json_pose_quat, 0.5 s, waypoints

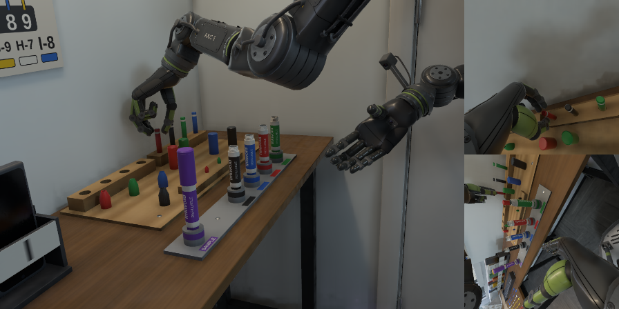R 233 113 833, -6 100 8, 61 10 -79, 96, tips 15 -12 123, 21 106 124, 4 106 125, -13 107 122, -28 104 102. L 611 268 824, 0 0 -100, -77 -63 0, 18, tips 16 -32 123, 23 -64 124, 6 -64 124, -10 -40 64, -22 -39 58. Camera -161 775 1045, 70 -65 -30, -70 -71 -6
{"right": {"position": [0.233, 0.113, 0.833], "rotation": [0.701, -0.636, -0.239, -0.217], "gripper": 0.096, "thumb": [0.015, -0.012, 0.123], "index": [0.021, 0.106, 0.124], "middle": [0.004, 0.106, 0.125], "ring": [-0.013, 0.107, 0.122], "little": [-0.028, 0.104, 0.102]}, "left": {"position": [0.611, 0.268, 0.824], "rotation": [0.001, 0.903, -0.429, 0.002], "gripper": 0.018, "thumb": [0.016, -0.032, 0.123], "index": [0.023, -0.064, 0.124], "middle": [0.006, -0.064, 0.124], "ring": [-0.010, -0.040, 0.064], "little": [-0.022, -0.039, 0.058]}}

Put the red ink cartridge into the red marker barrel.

{"left": {"position": [0.611, 0.269, 0.822], "rotation": [0.000, 0.904, -0.429, 0.003], "gripper": 0.024, "thumb": [0.015, -0.029, 0.124], "index": [0.024, -0.066, 0.125], "middle": [0.006, -0.065, 0.126], "ring": [-0.010, -0.040, 0.066], "little": [-0.021, -0.039, 0.060]}}
